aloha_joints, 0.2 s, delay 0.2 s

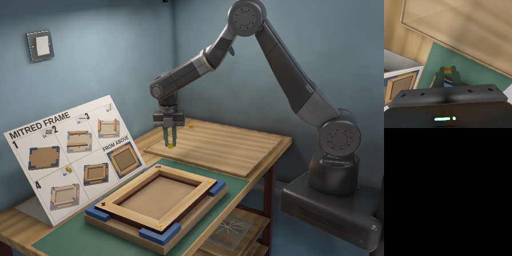R joints -30 47 74 0 59 75, 583 221 915, 0 0 -100, -72 -70 0, 17. Torso joints 455. Base. Camera -390 1015 1470, 68 -63 -37, -69 -72 -3
[-0.516, 0.813, 1.296, -0.005, 1.030, 1.317, 0.15, 0.455, 0.000, 0.000, 0.000]

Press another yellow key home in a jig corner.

[-0.669, 0.816, 1.278, 0.004, 1.049, 1.225, 0.00, 0.455, 0.000, 0.000, 0.000]
